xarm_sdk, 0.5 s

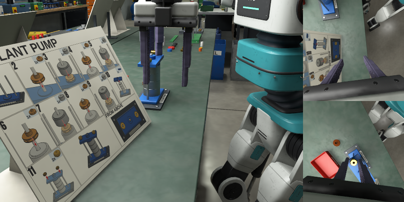R 425 -120 158, 0 0 -100, -44 90 1, 35. L 470 253 168, 0 0 -100, -92 38 0, 76. Base. Camera 614 889 363, -16 -92 -36, -98 17 0
right.set_servo_cartesian([424.5, -119.8, 157.8, 179.7, 0.0, -153.7])
right.set_gripper_position(233)
left.set_servo_cartesian([469.7, 252.8, 168.2, -179.9, 0.1, -112.5])
left.set_gripper_position(504)
base.move(0.0, 0.0, 0.0)

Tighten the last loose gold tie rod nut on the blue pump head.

right.set_servo_cartesian([424.4, -119.7, 158.0, 179.9, 0.3, -153.6])
right.set_gripper_position(0)
left.set_servo_cartesian([469.6, 252.8, 168.2, -179.9, 0.1, -112.5])
base.move(-0.1, 0.0, 0.0)
